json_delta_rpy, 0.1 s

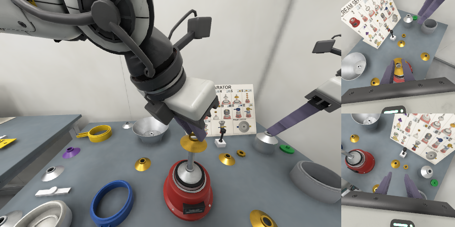R 427 -342 1010, 37 17 -91, 43 -90 0, 46. L 390 -79 1033, 37 -44 -82, -77 -64 0, 25. Base. Camera 161 -5 1207, 89 -5 -46, -5 -100 0

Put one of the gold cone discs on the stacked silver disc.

{"left": {"position": {"x": 0.6, "y": 0.5, "z": -8.3}, "grip": 0.12}}
